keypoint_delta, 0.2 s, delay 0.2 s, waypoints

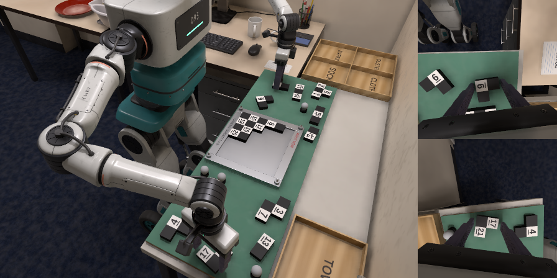R -2 742 311, 1 100 0, -74 1 68, 78. L 296 755 1074, 0 100 0, 35 0 94, 77. Base. Camera 788, 0 72 69, 100 1 0

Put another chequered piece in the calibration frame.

R500500500 L500496501496500483505500514 B500500500
